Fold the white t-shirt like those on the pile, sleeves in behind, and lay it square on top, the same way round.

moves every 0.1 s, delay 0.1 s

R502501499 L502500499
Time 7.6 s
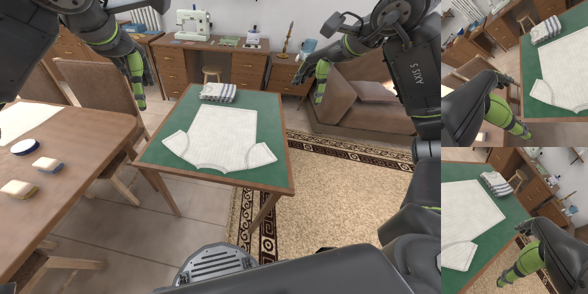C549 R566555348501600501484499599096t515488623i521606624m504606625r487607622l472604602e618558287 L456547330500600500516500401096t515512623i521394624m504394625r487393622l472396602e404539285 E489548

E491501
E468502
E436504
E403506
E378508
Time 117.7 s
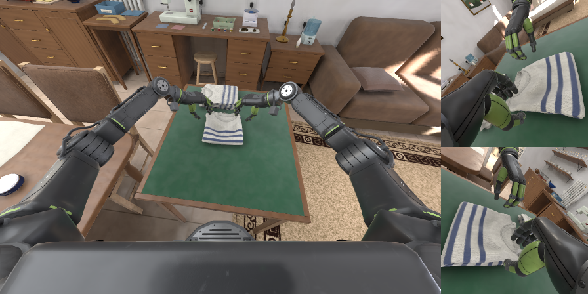C556 R529621370474596508416473547040t515519624i521575625m504574625r487575622l473577610e597585289 L484621373526596505411526463040t515481624i521426625m504425625r487425622l472424610e420582298 E500555

R499506495503488501500 L503506494503513500500
R500506496503489501500 L502505495503511500500
R499506497502491500500 L503505496503509500500
R500511498 L502511497501505501500
R500516499 L503516498500502501500
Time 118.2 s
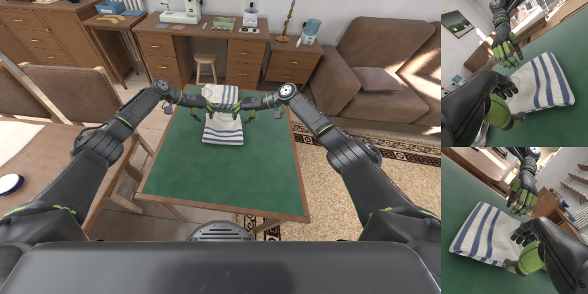C556 R527624368472596508408471525040t515519624i521575625m504574625r487575622l473577610e592586291 L485624371529596504405529486040t515481624i521426625m504425625r487425622l472424610e425583300 E500555

R500519500500500500500e489502505 L503517498
R499517500e489501505 L502516498500500500500
R498514499 L503515498
R497512499 L504512499
R499510499 L503509499
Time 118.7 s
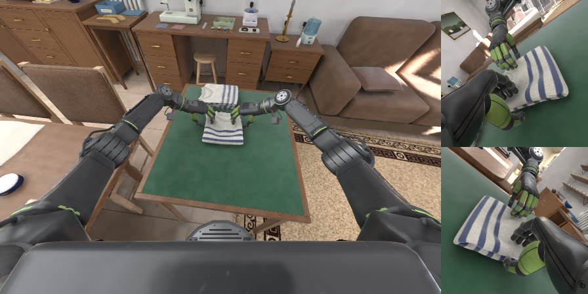C556 R526632368472596507407471524040t515519624i521575625m504574625r487575622l473577610e590588291 L486632371529596504405529488040t515481624i521426625m504425625r487425622l472424610e429585299 E500555

R500506500 L502506499
R501504500
hold
hold
hold
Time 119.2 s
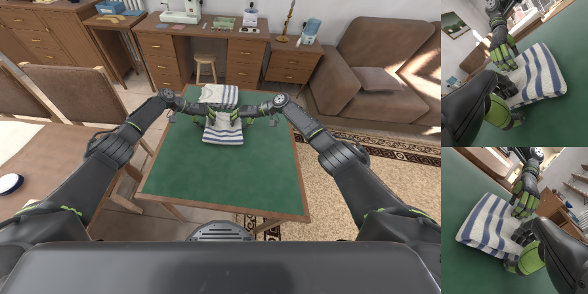C556 R526635368472596507407471525040t515520624i521575625m504574625r487575622l473577610e588589291 L487635371528596504405529488040t515481624i521426625m504425625r487425622l472424610e430586300 E500555

Lt501501501
R501501499501500502500t500504500i500496500m500495500r500495500l500497500 L501501498500500499500t501499500i500501500r500506500l500505500
R500501500501500504500 L502501498501500496500t501494500i500503500m500502500
R500502500501500506500i500496500l500497500 L503502498501500494500t501488498i500506499m500503499
R499502500502500507500t501504499i500499500m500499500r500495500l500494500 L504502498501500493500t501486497i500507499m500504499r500502500l500502500
R500502500501500505500t501510498i500497499m500499499l500494500 L504501498501500494500t501488497i500507498m500504499r500503500l500503500
R500502500500500503500t501514497i500494499m500497499 Li500505499m500504499r500503500l500503500
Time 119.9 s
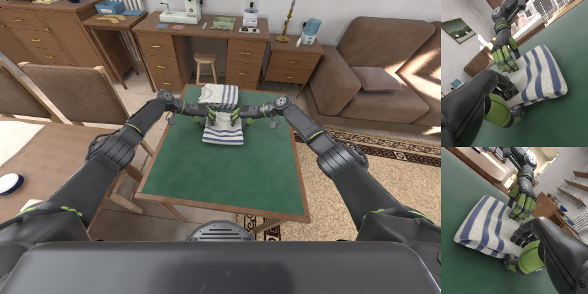C556 R525635369465593510410463524031t515524624i521571625m504570625r487569622l472573610e588591290 L488635371536593505408536488026t516470623i521431625m504428624r487431622l472429610e431588299 E500555

Rt501510498i500495499r500498500 Li500504500m500504500r500503500l500503500
Rr500498500l500498500 Lt499500501i500502501r500503500l500503500
R501501499t500499500i500499500m500499500r500497500l500497500 Lt499503502i500500501
Rt499496502i500500501 Lt499504502r500503500l500503500
Rt499495502i500501501m500500501 Lr500503500l500503500
Rr500499500l500499500 Lt500502501m500501501r500503500l500503500
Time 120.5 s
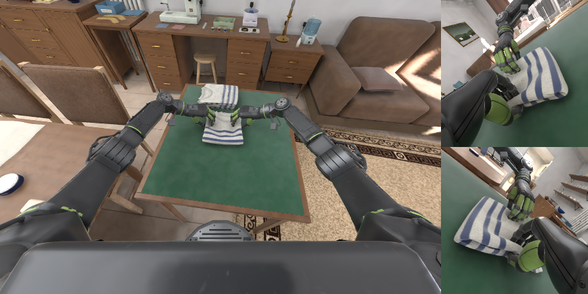C556 R524635369462592510411461524017t516534622i521566624m504567624r487564622l472566610e587592290 L489635371538592505409539488017t516466623i521436625m504433624r487436622l472434610e431589298 E500555

Rm500499500r500498500l500498500 Lt500502501
Lt500502501
Rt500501500i500499500m500498500 Lt500499500i500501500m500501500r500501500l501501500
R500502500501500502500t501505499i500496500m500497500 L502501499500500498500t500496499i500502500m500502500r500502500
R499502500502500504500t501510498i500494499 L503501499501500496500t500502500i500499500m500501500r500496500l500496500
R499502500501500506500m500497499r500498500l500498500 L504501498501500495500
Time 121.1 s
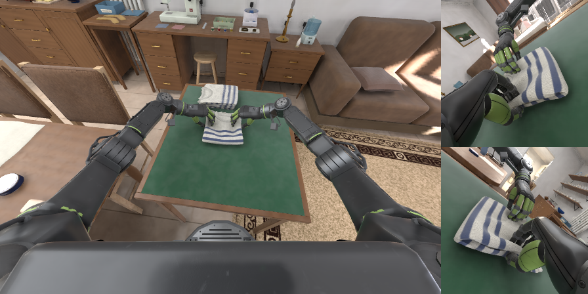C556 R524635369461592510411460524018t515532624i521565625m504565625r487562622l472564610e587592289 L489635371540592505409540488017t515468624i521437625m504435625r487439622l473437610e431589298 E500555

R500502500501500505500t500504499 L504501498501500495500
Rt500499500i500499500m500498500r500497500l500497500 Li500500501
R501502500500500501500t499497501i500500501m500499501 Lt500502501
Rt499497501
hold
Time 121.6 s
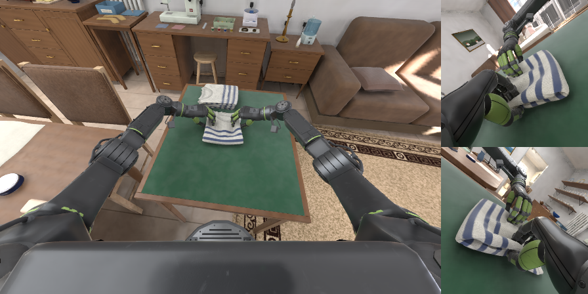C556 R524635369456589512414454523010t516537623i521562625m504562625r487559622l472561610e586594289 L490635371546589506412546489020t515470624i521435626m504436625r487435622l472433610e432590298 E500555

Rm500499500r500498500l500499500
Rl500498500 Lt500503501
Rt500499501
R500502500
hold
Rr500499499
Rm500499500l500499500
Rr500499500 Lt499503500
Ri500499500r500499500 Lt499501500i500502500m500501500r500502500l500502500
R501502500501500502500 L502503498500500498500t500497499i500503499r500507500l500507500
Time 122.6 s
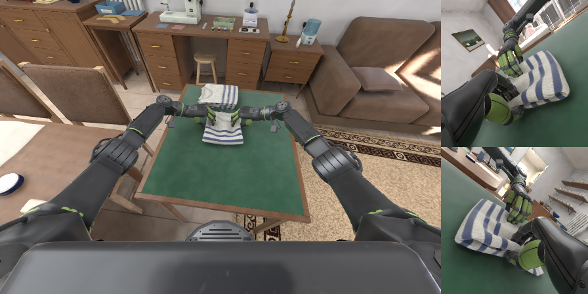C556 R523635369455589512414454523012t515535624i521562625m504560625r487557622l472558610e586594289 L490635371546589506412546489020t515470625i521436626m504436625r487435622l472433610e432590298 E500555

R501502500501500505500r500502500l500503500 L503503498501500495500t501491498i500505498m500502499
R500502500502500507500t500499500r500504500l500505500 L504503499501500493500t501486496i500507498m500503499
R499503500502500508500r500504500 L504502499501500493500
R499503500501500506500t500498500r500503500 L503500498501500494500i500504499
Lt501494499i500504499m500502500r500501500l500501500
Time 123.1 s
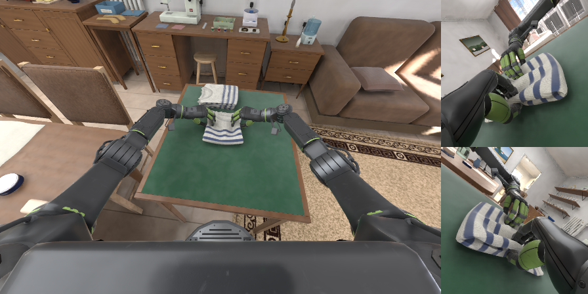C556 R523635369448584514419446521011t515535624i521561625m504560625r487560622l472562610e584596288 L491636372554584507417554489005t515460622i521442624m504438624r487441622l472440610e435591298 E500555

R500502499t500497501
Rt500497501 Lt501494498r500502500
Rt500497501 Lt500496499m500502499r500502500l501502500
Rt500498501i500498500m500499500r500498500l500498500 Lt500499500i500503500m500502500
Rt500503501i500495500m500495500r500495500l500494500 Lt501492497i499507498m500504499
Ri500494500r500495500l501494500 Lt502483493i499511496m501506498r500501500
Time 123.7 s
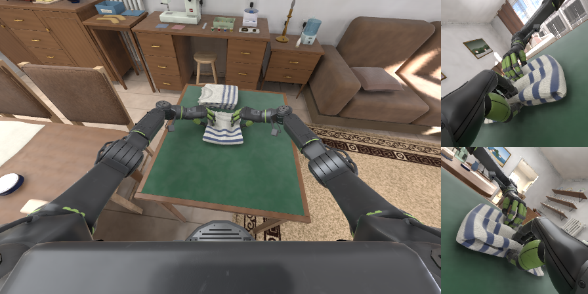C556 R522635369446583515420444521010t515535624i521560626m504560625r487560622l472561610e583596288 L491636372556583507418556490004t515460623i521442625m504440625r487444622l473442610e436592298 E500555

Rt500505500i500494500m500495500r500494500l501493499 Lt502481492i499512496m501506498r500502500l500501500
Rt500506499i500492499m500494499r500494500l500494499
Rt500507499i500491499m500493499r500494500l500494500 Lm500506498l500501500
Rt500503499i500494499m500493499r500493499l500495500 Lt502481492i499513495r500502499l500502500
Rt500505499i500494498m500497499 Li499514495m500507498
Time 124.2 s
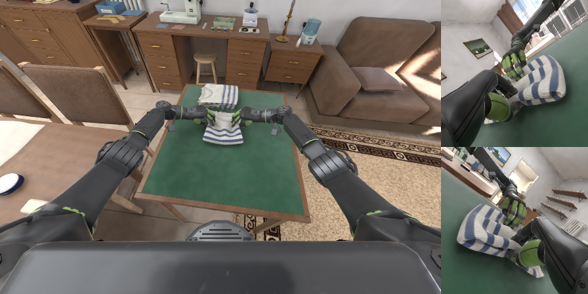C556 R522635369446583515420444521005t515536626i521557627m504555627r487552622l472551609e583596288 L491635372556583507418556490002t516459622i521442625m504441625r487445622l473443610e436592298 E500555

Rt501517495i499488496m500494497
Rt503527490i499485494m500492496 Lt503480491m500507497r500502500
Rt504534486i498482492m501491495 Li500515495m500507497l500501500
hold
Rt503534486m501490495r502494498 Li500515494
Ri493486494 Lt502479491m501507497r500502500l500501500
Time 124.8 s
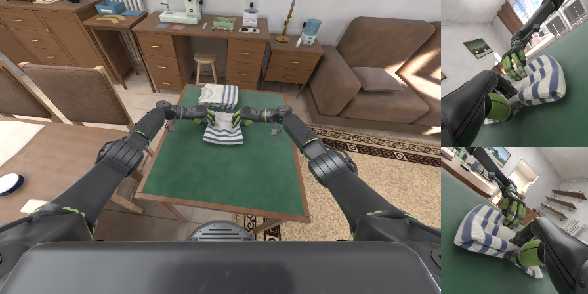C556 R522635370446583515420444521003t516534626i527551626m504554626r486551623l472549609e583596288 L491635372556583507418556490002t515459623i521443626m504442625r487447622l473446610e436592298 E500555

hold
Ri493485494
Rt503534486
Ri494482492 L501501498
hold
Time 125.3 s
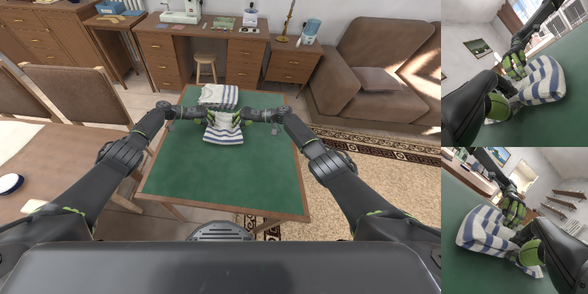C556 R522635370446583515420444521003t516535626i526553626m504554626r487549623l472549609e583596288 L491635372556583507418556490001t516459623i521443626m505442625r487448622l472446610e436592298 E500555

R502503499i492484493 L502499498
R502501499 L501497498
R502497499 L500494498
R502494500i498480492 L500491498e489495499
R502492500 L500490498
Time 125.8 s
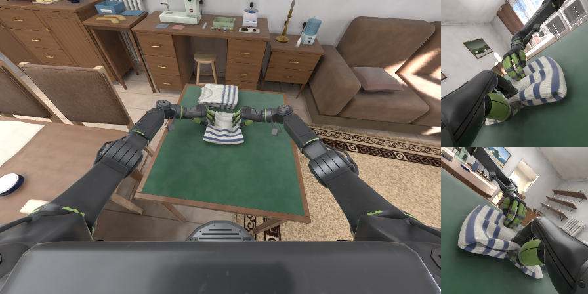C556 R523634369446583515420444521003t514536626i520555627m504554626r488548622l472549609e584596288 L491634372556583507418556490001t516459623i521443626m505442625r487448622l472446610e435592298 E500555

R501490499 L501489498
R501490499 L501490497
R502490499 L500489497
R502490500 L500489498
R502491500 L500490499
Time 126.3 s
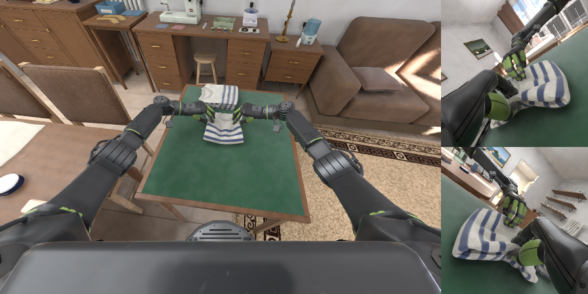C556 R523629369446583515420444521003t513536626i520554627m504554626r488548622l472549609e587595287 L491629371556583507418556490001t516459623i521443626m505442625r487448622l472446610e431591297 E500555

R502493499 L501492499
R502496499 L501496498
L501499498
hold
hold
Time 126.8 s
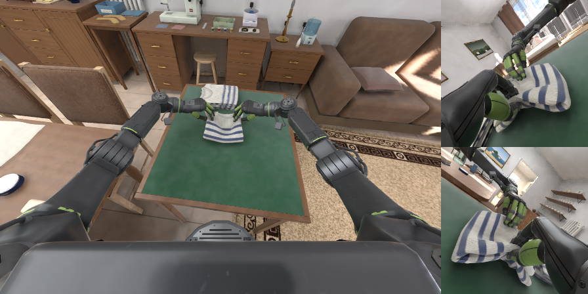C556 R523626369446583515420444521003t513536626i520554627m504554626r488548622l472549609e588595287 L491626371556583507418556490001t516459623i521443626m505442625r487448622l472446610e429590297 E500555

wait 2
R501497499 L500495498
R501492498 L500491497
R501488497 L500488496
R502487496e503493504 L501487494
R502485496e505492504 L501484494
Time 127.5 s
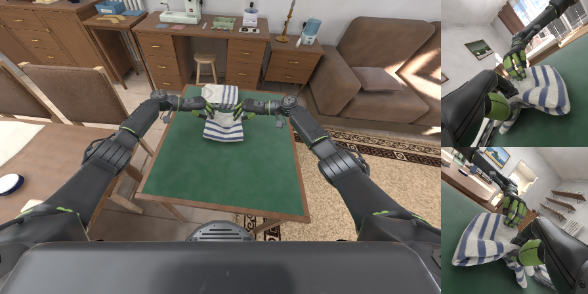C556 R523622368446583515420444521003t513536626i520554627m504554626r488548622l472549609e590594287 L491622371556583507418556490001t516459623i521443626m505442625r487448622l472446610e427590297 E500555

R502483495 L501482495
R502481495 L501481495
R502481495 L501481494
R501483495 L500482494
R500484495 L500483494
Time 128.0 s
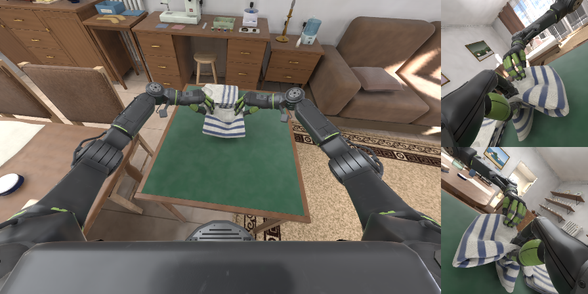C556 R523612366446583515420444521003t513536626i520554627m504554626r488548622l472549609e595591286 L491612368556583507418556490001t516459623i521443626m505442625r487448622l472446610e422588296 E500555

R501485496 L501484495e487493497
R502487496 L501486496
R501489496 L502488496
R501492497 L501491496
R501495498 L501494498
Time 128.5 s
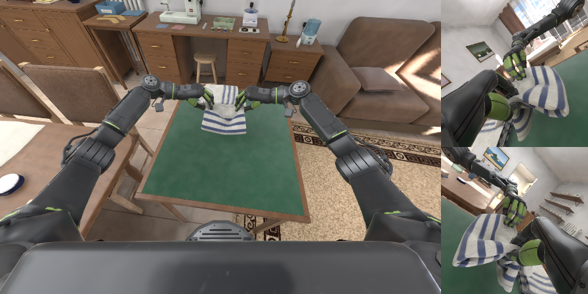C556 R523604364446583515420444521003t513536626i520554627m504554626r488548622l472549609e598589285 L490604366556583507418556490001t516459623i521443626m505442625r487448622l472446610e418586296 E500555

hold
R502501500
hold
hold
R501501499
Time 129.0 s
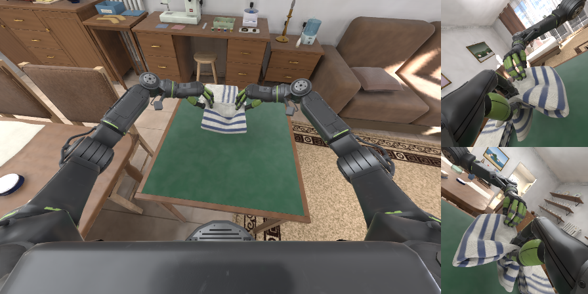C556 R523603364446583515420444521003t513536626i520554627m504554626r488548622l472549609e599589285 L490603366556583507418556490001t516459623i521443626m505442625r487448622l472446610e418585296 E500555

hold
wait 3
E501500
E513497
E536493
E567487
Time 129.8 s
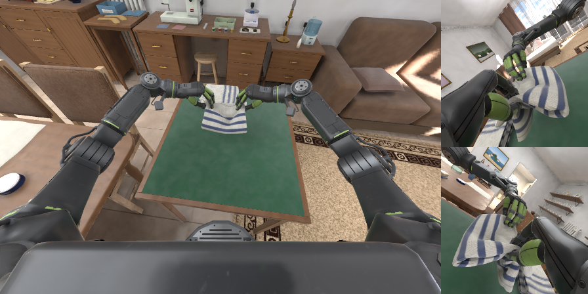C555 R525603363446583515420444522003t513536626i520554627m504554626r488548622l472549609e600589284 L492603366556583506418556491001t516459623i521443626m505442625r487448622l472446610e419585297 E501555

E599482
E625477
E644473
E654471
E653471
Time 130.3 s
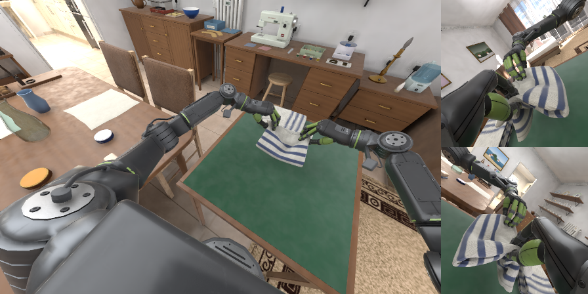C550 R591605329461583540442444560003t513536626i520554627m504554626r488548622l472549609e615591223 L564605348552583477424556534001t516459623i521443626m505442625r487448622l472446610e466588325 E531549

E643473
E623477
E596482
E562489
hold
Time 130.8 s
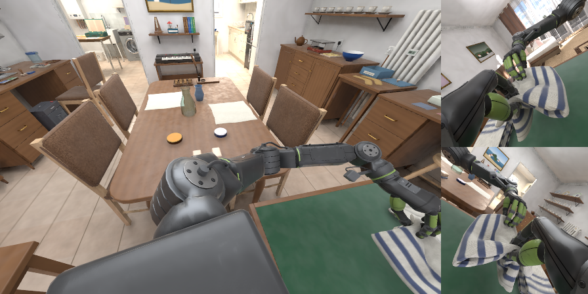C543 R637609237499583556498444583003t513536626i520554627m504554626r488548622l472549609e583594142 L630608269523583448467556576001t516459623i521443626m505442625r487448622l472446610e542591319 E574541

hold
hold
hold
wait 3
E492501
E473503
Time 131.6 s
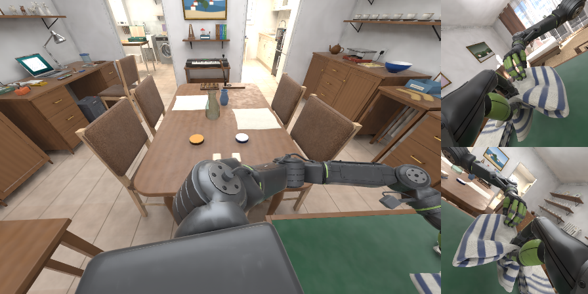C542 R638609222505583556507444583003t513536626i520554627m504554626r488548622l472549609e574595133 L635609254517583446475556579001t516459623i521443626m505442625r487448622l472446610e553592313 E580540

E445507
E414512
E385516
E362519
E348520
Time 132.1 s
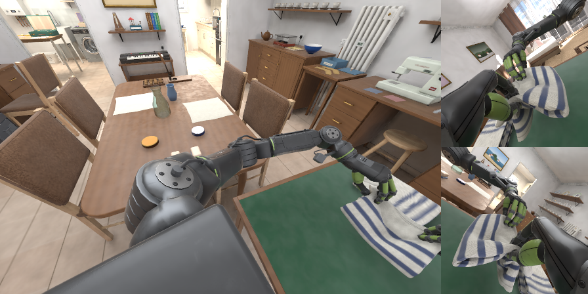C545 R627608277483583553474444579003t513536626i520554627m504554626r488548622l472549609e603593171 L612608306536583457447556563001t516459623i521443626m505442625r487448622l472446610e513590328 E557543

E341521
E344521
E355520
E375517
E401514
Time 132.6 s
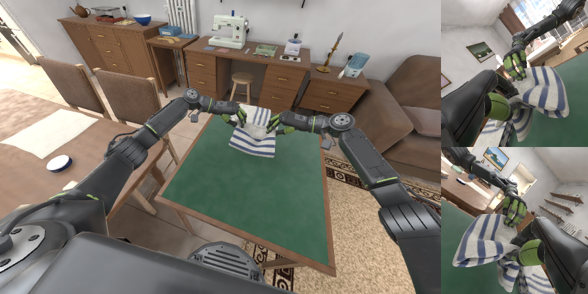C550 R545605357449583523424444534003t513536626i520554627m504554626r488548622l472549609e607591267 L513605364556583498417556503001t516459623i521443626m505442625r487448622l472446610e430588306 E509550

E433509
hold
hold
hold
hold
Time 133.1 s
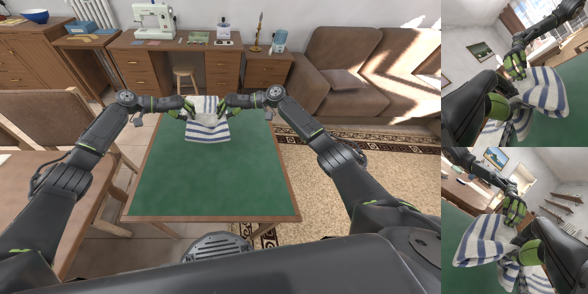C552 R504604365444583507418444510003t513536626i520554627m504554626r488548622l472549609e590590298 L471604363554583515420556479001t516459623i521443626m505442625r487448622l472446610e409587283 E492552

hold
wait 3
R502497497 L502497496
R502493494 L502493493
R502490492 L502489490
R503488490 L502487489
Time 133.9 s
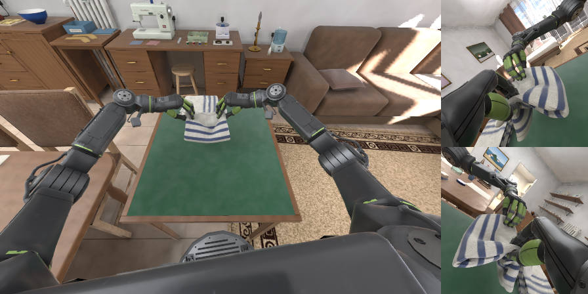C552 R504602364444583507418444510003t513536626i520554627m504554626r488548622l472549609e591590297 L471602361554583515420556478001t516459623i521443626m505442625r487448622l472446610e408587282 E492552

R503487489 L502487489
R503488489 L503487490
R503490491 L503489491
R502492493 L502492493
R501495496 L501496496
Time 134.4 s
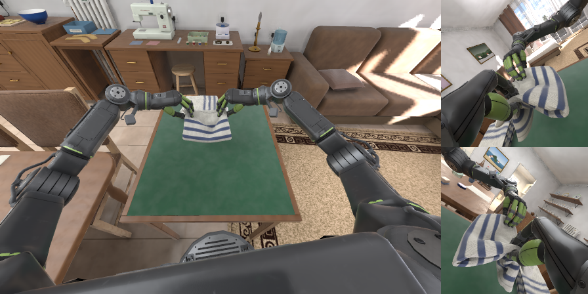C552 R504595359445583507418444510003t513536626i520554627m504554626r488548622l472549609e595588296 L472595356554583515420556478001t516459623i521443626m505442625r487448622l472446610e404585280 E492552

hold
L502500499
hold
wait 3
B499499502
B495495510
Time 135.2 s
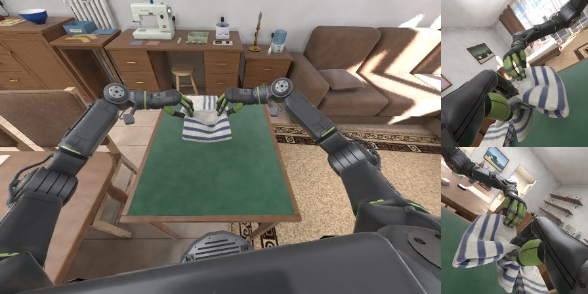C552 R504594358444583507418444510003t513536626i520554627m504554626r488547622l472549609e596588296 L472594356554583515420556478001t516459623i521443626m505442625r487448622l472446610e403585280 E492552

B487487524
B479479539
B472472551
R504500497 B468466560
B464462567
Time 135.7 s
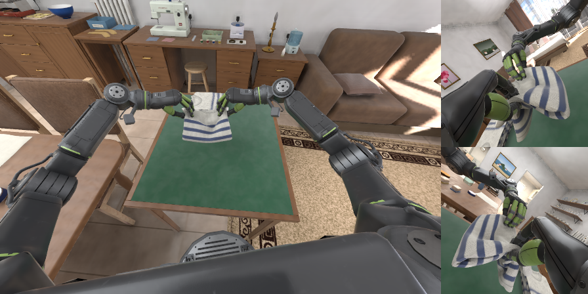C552 R505594357445583507418444510003t514536626i520554627m504554626r488547622l472549609e597588294 L472594355554583515420556478001t516459623i521443626m505442625r487448622l472446610e404585279 E492552

B463460571
B463460571
B465462568
B468463564
B473471551
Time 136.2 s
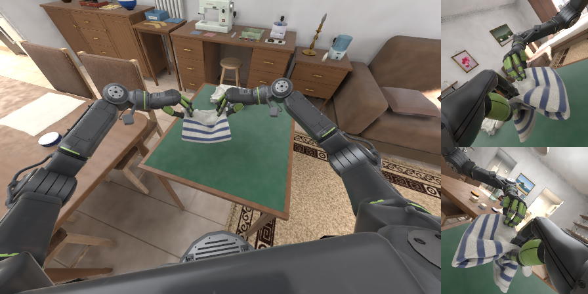C553 R503596356444583506418444511003t514536626i520554627m504553626r488547622l472549609e593588291 L470595354554583514420556478001t515459623i521443626m505442625r487448622l472447610e399585275 E492552

B479480538
B487488524
Lm500508497 B495495510
B497496504
B492489508
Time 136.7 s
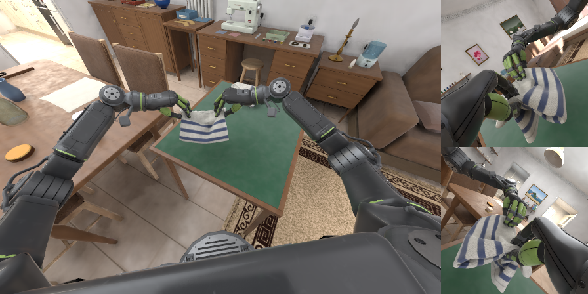C553 R501595356445583507418444510003t515536626i520554627m504553626r488547622l472549609e593588294 L469594354554583515420556478001t515459623i521443626m504442625r487448622l472447610e398586275 E492552

Lt503479490 B485479516
B479471522
B473463527
B467454532
B465450537
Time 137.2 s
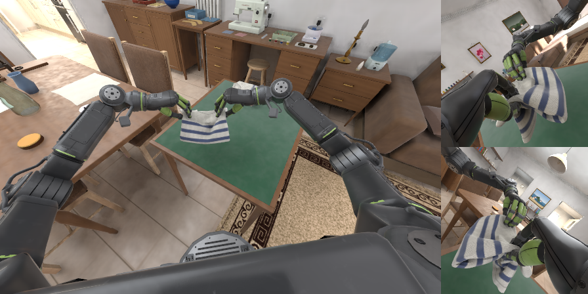C552 R501594356444583507418444510003t515536626i520554627m504553626r488547622l472549609e592588295 L468594354554583515420556479001t515459623i521443626m504442626r487448622l472447610e396586277 E492552

B465449540
B465447541
B464446541
B464447541
B465449539
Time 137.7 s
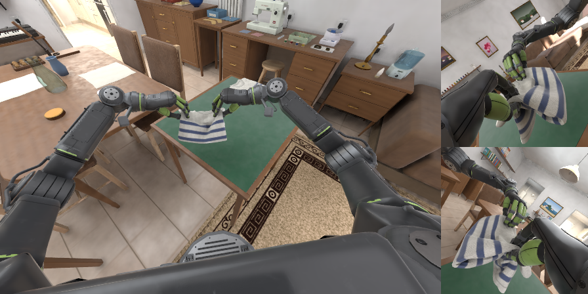C553 R499595357445583507418444510003t515536626i520554627m504553626r488547622l472549609e589588296 L466595355554583515420556478001t515459623i521443626m504442626r487448622l472447610e396586277 E492552

B467453536
B471458532
B476464527
B480471522
B485480516
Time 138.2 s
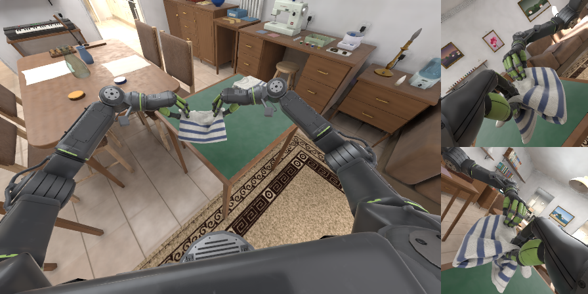C552 R498595358444583507418444510002t515536626i520554627m504553626r488546622l472549609e587588297 L466595356554583515420556478001t514459623i522443626m504442626r487448622l472447610e395586278 E492552

L498501499500500500500 B492489509
L497501499 B497495504
B500493505
B500485511
B500475519
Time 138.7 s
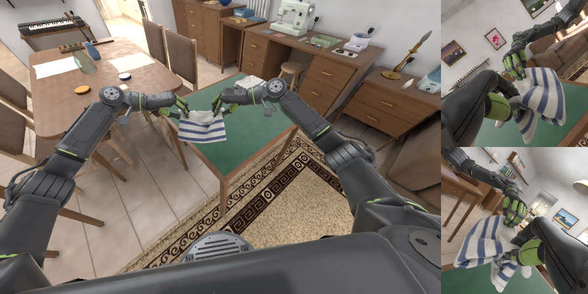C552 R498595358445583507418444510002t516536626i520554627m504553626r488546622l472549609e589588297 L466595356554583515420556478001t514459623i522443626m504442626r487448622l472447610e397586278 E492552

B501466525
B501458531
B501451536
B501446540
B502442544
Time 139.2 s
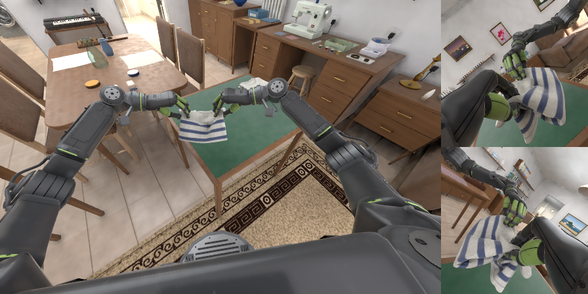C552 R499595358444583507418444510002t516536626i520554627m504553626r488546622l472549609e589588296 L467595355554583515420556478001t514459623i522443626m504442626r487448622l472447610e396586278 E492552

B503439546
B503436547
B502436548
B502437547
B502439545
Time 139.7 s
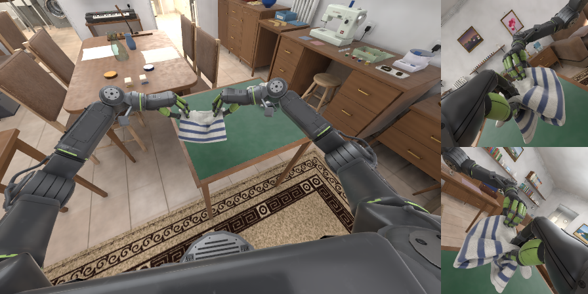C552 R498595358444583507418444510002t516536626i520554627m504553626r488546621l472549609e588588296 L466595355554583515420556478001t514459623i522443626m504442626r487448622l472447610e396586278 E492552

B502443542
B501449539
B501455534
B501462529
B501470523
